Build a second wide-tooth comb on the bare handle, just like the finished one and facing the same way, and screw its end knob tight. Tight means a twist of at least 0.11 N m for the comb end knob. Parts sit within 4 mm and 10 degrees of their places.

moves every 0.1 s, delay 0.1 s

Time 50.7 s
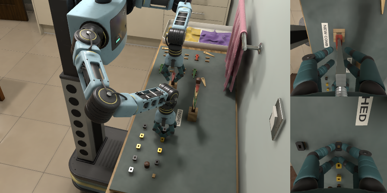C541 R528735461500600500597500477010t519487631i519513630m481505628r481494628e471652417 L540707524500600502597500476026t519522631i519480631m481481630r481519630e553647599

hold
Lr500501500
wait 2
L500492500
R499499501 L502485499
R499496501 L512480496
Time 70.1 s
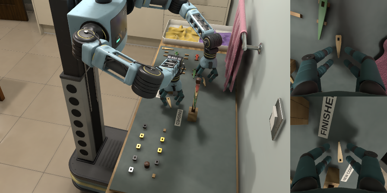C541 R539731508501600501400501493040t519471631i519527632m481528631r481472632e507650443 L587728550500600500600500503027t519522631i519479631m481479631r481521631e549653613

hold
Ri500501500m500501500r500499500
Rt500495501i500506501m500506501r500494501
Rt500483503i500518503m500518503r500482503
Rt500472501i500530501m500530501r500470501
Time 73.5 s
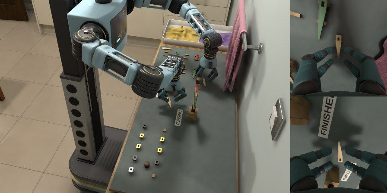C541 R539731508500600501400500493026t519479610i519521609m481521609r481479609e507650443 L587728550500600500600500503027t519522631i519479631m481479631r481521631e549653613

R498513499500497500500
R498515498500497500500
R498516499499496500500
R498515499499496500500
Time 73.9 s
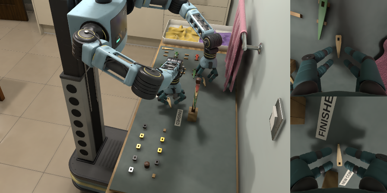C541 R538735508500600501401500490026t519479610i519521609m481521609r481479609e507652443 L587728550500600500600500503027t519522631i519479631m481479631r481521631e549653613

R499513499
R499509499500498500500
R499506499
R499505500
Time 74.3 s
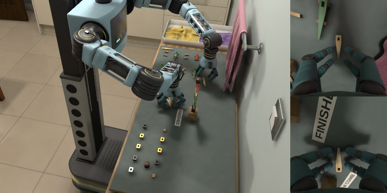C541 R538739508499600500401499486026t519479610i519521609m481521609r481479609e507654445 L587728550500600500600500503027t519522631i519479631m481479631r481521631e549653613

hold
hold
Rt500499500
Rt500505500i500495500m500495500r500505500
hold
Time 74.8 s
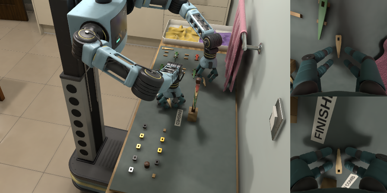C541 R538740508500600500401500486025t519479609i519521609m481521609r481479609e507655445 L587728550500600500600500503027t519522631i519479631m481479631r481521631e549653613

Rt500505500i500495500m500495500r500505500
Rt500505500i500495500m500495500r500505500
Rt500505500i500495500m500495500r500505500
Rt500505500i500495500m500495500r500505500
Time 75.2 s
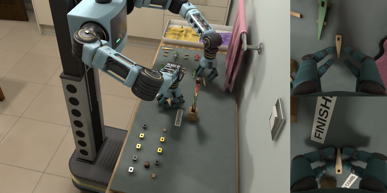C541 R538740508500600500401500486013t519486609i519515609m481515609r481485609e507655445 L587728550500600500600500503027t519522631i519479631m481479631r481521631e549653613

Rt500505500i500495500m500495500r500505500
Rt500505500i500495500m500500499r500500499
Rt500505500i500495500
Rt500501500i500495500m500501499r500499499
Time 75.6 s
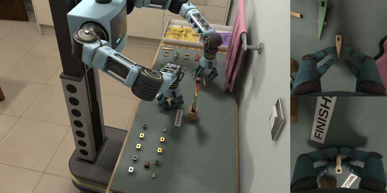C541 R538740508500600500401500486001t519492610i519509609m481513610r481487610e507655445 L587728550500600500600500503027t519522631i519479631m481479631r481521631e549653613

R499498500t500501499i500499499m500497499r500503499
R499497500t500502498i500497497m500494498r500505498
R499495500t500503497i500497496m500495497
R499493500i500496497m500496498
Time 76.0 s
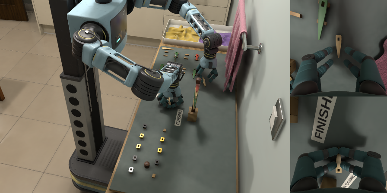C541 R538740508500600500401500486000t519493609i519507609m481510608r481489608e507654445 L587728550500600500600500503027t519522631i519479631m481479631r481521631e549653613

Rt500502499r500504498
hold
hold
hold
R499497500
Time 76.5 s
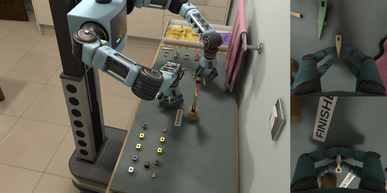C541 R538738508500600500401500486000t519494608i519507608m481510608r481490608e507654444 L587728550500600500600500503027t519522631i519479631m481479631r481521631e549653613

R499495500
R499493500e501493500
R499492500
R499492500
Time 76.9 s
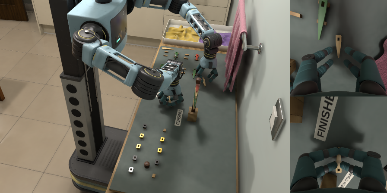C541 R538737508500600500401500486000t519494608i519507608m481510609r481490608e507653444 L587728550500600500600500503027t519522631i519479631m481479631r481521631e549653613

R499493500
hold
hold
hold
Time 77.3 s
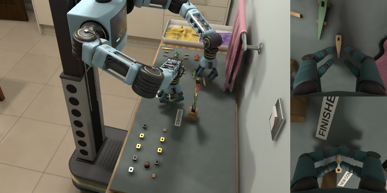C541 R538735508500600500401500486000t519494608i519507608m481510609r481490608e507651444 L587728550500600500600500503027t519522631i519479631m481479631r481521631e549652613

hold
R498493498
R498486495
R498478494
R498474494500502500500
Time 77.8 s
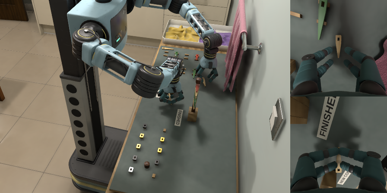C541 R538732507500600500401500486000t519494608i519507608m481510609r481490608e507650443 L587728550500600500600500503027t519522631i519479631m481479631r481521631e549652613

R498471497500505500500
R499471500500509500500
R499472504500511500500
R498474506500512500500
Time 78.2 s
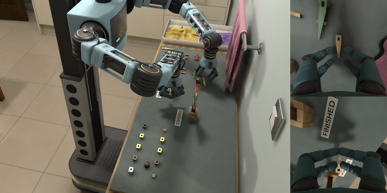C541 R538722506500600500400500493000t519494608i519507608m481510609r481490608e506646440 L587728550500600500600500503027t519522631i519479631m481479631r481521631e549652613

R498475507500512500500
R498475507500513500500
R498475507500513500500
R497475507500512500500
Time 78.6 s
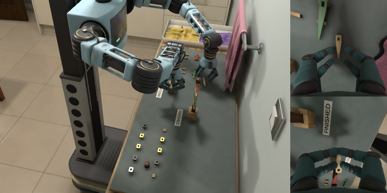C541 R538714508500600500400500508000t519494608i519507608m481510609r481490608e506642440 L587728550500600500600500503027t519522631i519479631m481479631r481521631e549652613

R499473508500511500500e504486504
R500472509500509500500
R501470511500506500500
R501469513
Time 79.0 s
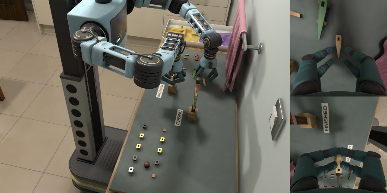C541 R538704511501600500402501520000t519494608i519507608m481510609r481490608e507638442 L587728550500600500600500503027t519522631i519479631m481479631r481521631e549653613

R502467515
R502466515
R501467514
R501471512
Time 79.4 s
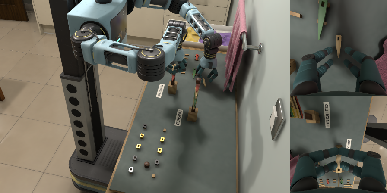C541 R539693516501600500402501522000t519494608i519507608m481510609r481490608e509633445 L587728550500600500600500503027t519522631i519479631m481479631r481521631e549653613

R500478508
R500485505
R499492503
R499496501
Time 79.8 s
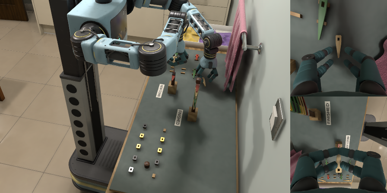C541 R539686519501600500402501522000t519494608i519507608m481510609r481490608e511630448 L587728550500600500600500503027t519522631i519479631m481479631r481521631e549653613

hold
hold
hold
R499496500
R499492500
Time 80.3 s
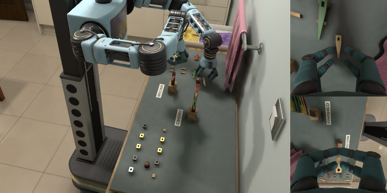C541 R539685519501600500402501522000t519494608i519507608m481510609r481490608e511630448 L587728550500600500600500503027t519522631i519479631m481479631r481521631e549653613

R499490502
R499492505
R500495509
R502497511e505496511
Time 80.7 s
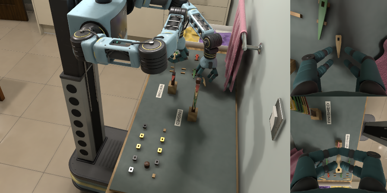C541 R539683520501600500402501521000t519494608i519507608m481510609r481490608e511629449 L587728550500600500600500503027t519522631i519479631m481479631r481521631e549653613

R503499511
R502501508
hold
hold
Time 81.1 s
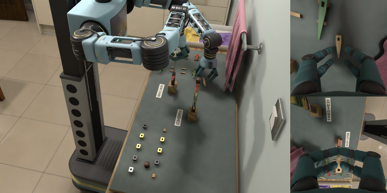C541 R541682524500600500402500521000t519494608i519507608m481510609r481490608e513628452 L587728550500600500600500503027t519522631i519479631m481479631r481521631e549652613

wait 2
R498501499
R499502499
R499504499
R499504499
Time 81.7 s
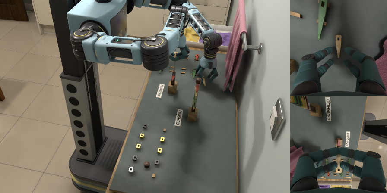C541 R541683524501600500402501521000t519494608i519507608m481510609r481490608e513628453 L587728550500600500600500503027t519522631i519479631m481479631r481521631e549652613

R499504500
R499504500
R499504500
R499504499
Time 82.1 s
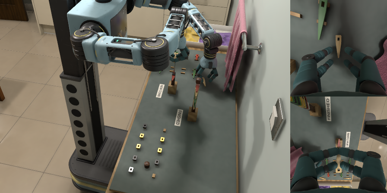C541 R541685524501600500402501522000t519494608i519507608m481510609r481490608e513629453 L587728550500600500600500503027t519522631i519479631m481479631r481521631e549652613

R499503499
R499502499
hold
hold
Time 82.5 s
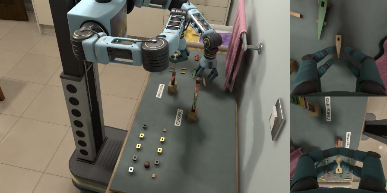C541 R541686524501600500402501522000t519494608i519507608m481510609r481490608e513629453 L587728550500600500600500503027t519522631i519479631m481479631r481521631e549652613

hold
R498501501
R498502501
R498504501
R498504501
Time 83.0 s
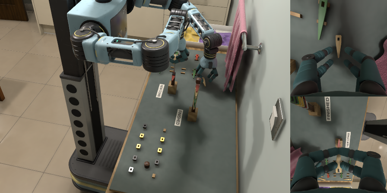C541 R541687524501600500402501522000t519494608i519507608m481510609r481490608e513630453 L587728550500600500600500503027t519522631i519479631m481479631r481521631e549652613

R499505500
R499506500
R499507499
R498508499
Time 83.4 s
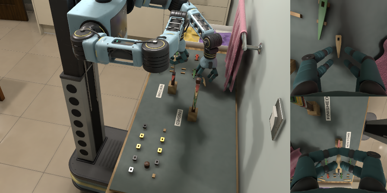C541 R541689524501600500402501522000t519494608i519507608m481510609r481490608e513630453 L587728550500600500600500503027t519522631i519479631m481479631r481521631e549652613

R498509499
R499510499
R499511499
R499511499
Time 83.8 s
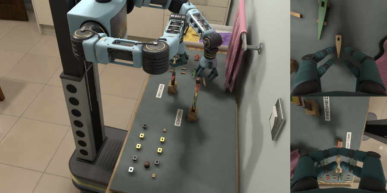C541 R541692524501600500402500522000t519494608i519507608m481510609r481490608e513632453 L587728550500600500600500503027t519522631i519479631m481479631r481521631e549652613

hold
hold
hold
hold
R498504500m500496497r500503498
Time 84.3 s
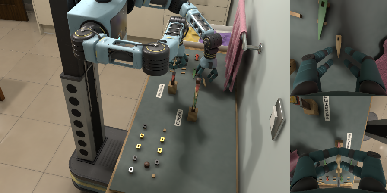C541 R541694524501600500402501522000t519494608i519507608m481510609r481490608e514634453 L587728550500600500600500503027t519522631i519479631m481479631r481521631e549652613

R498507500
R498511500
R498512500
R499513500
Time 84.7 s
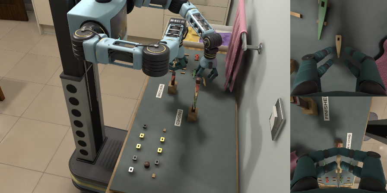C541 R540697524500600500402500522000t519494608i519507608m481510608r481490608e514635453 L587728550500600500600500503027t519522631i519479631m481479631r481521631e549652613

R498513500
R499513500e501503503
R499513500
R499510500
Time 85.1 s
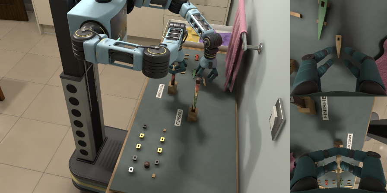C541 R540702524500600500402500522000t519494608i519507608m481510608r481490608e514637453 L587728550500600500600500503027t519522631i519479631m481479631r481521631e549652613

R499508499500500500500
hold
hold
hold
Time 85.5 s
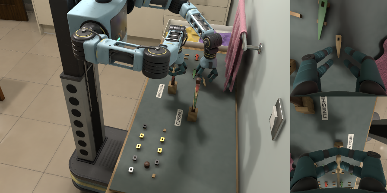C541 R541704524500600500402500522000t519494608i519507608m481510608r481490608e514637454 L587728550500600500600500503027t519522631i519479631m481479631r481521631e549653613

hold
Rt500501500i500499499m500498499r500502499
Rt500499500i500499500m500501500r500501500
Rt500498500i500502500m500502500r500498500
Rt500495500i500505500m500505500r500495500
Rt500488500i500511500m500510500r500489500
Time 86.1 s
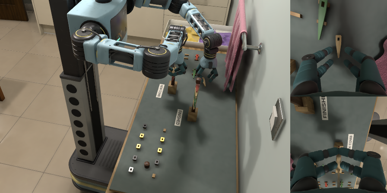C541 R541704524500600500402500522000t519493609i519507608m481511608r481490609e514637454 L587728550500600500600500503027t519522631i519479631m481479631r481521631e549653613

Rt500487500i500513500
hold
Ri500506500
hold
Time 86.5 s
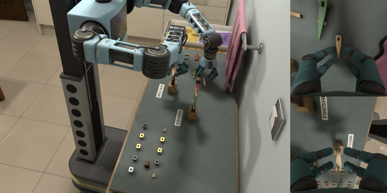C541 R541704524500600500402500522023t519480609i519519608m481520608r481480609e514637454 L587728550500600500600500503027t519522631i519479631m481479631r481521631e549653613

Ri500501501m500501501
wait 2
R497494491500504500500
R495489482500508500500
R494485473500513500500
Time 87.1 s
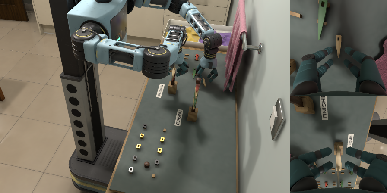C541 R540704524500600500403500523027t519479609i519522609m481521609r481479609e514637453 L587728550500600500600500503027t519522631i519479631m481479631r481521631e549653613

R493486470500516500500t500498501i500501500m500501500r500498501
R493489470500520500500
R493492471500522500500i500502500m500502500
R493495471500523500500t500499500r500498500
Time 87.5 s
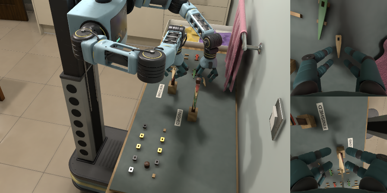C541 R538699514501600500408501539028t519477609i519522609m481522609r481478609e509635444 L587728550500600500600500503027t519522631i519479631m481479631r481521631e549653613

R492497471500523501500t500498500i500502500m500502500r500498500
R493499473500523501500e484497480
R494500476500524501500t500498500i500502500m500502500r500498500
R494500478499524500500
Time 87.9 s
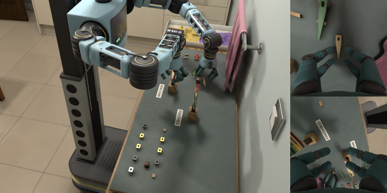C541 R536698505501600501422500563032t519476609i519524609m481524609r481476609e503635436 L587728550500600500600500503027t519522631i519479631m481479631r481521631e549653613

R494500479499524500500t500499501i500501501m500502501r500499501
R494500479499523500500i500501501
R494501479500523500500t500499501i500501501r500499501
R494501479500523500500
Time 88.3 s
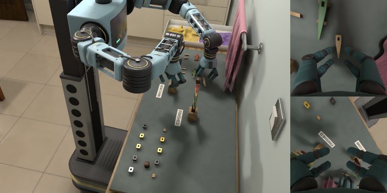C541 R534698497501600500443501582035t519474610i519526610m481526610r481474610e498634430 L587728550500600500600500503027t519522631i519479631m481479631r481521631e549653613

R495501479500524500500t500499501i500501501m500501501r500499501
R495501479500524500500r500499501
R495500479500524500500t500499501i500502501m500502501r500498501
R495500480500523500500t500499501m500501501e484498488
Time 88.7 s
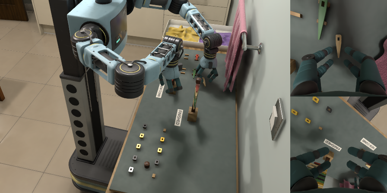C541 R532699490501600500469500595037t519473611i519526611m481526611r481474611e492635426 L587728550500600500600500503027t519522631i519479631m481479631r481521631e549653613

R495501481500523501500t500499501i500502501m500502501r500498501
R495502481500523501500t500499501i500501501m500501501r500499501
R494504482500524500500t500499501i500501501m500501501r500499501
R495505482500524500500i500501501r500499501
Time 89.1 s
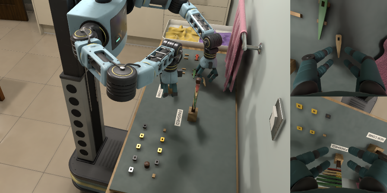C541 R531699483500600500496500600039t519472612i519528612m481528612r481472612e486635422 L587728549500600500600500503027t519522631i519479631m481479631r481521631e549653613

R495506482500524500500t500499501i500502501m500502501r500498501
R496507482500523500500
R497507482499523500500t500498502i500502502m500502502r500498502
R497507482499523500500t500499501
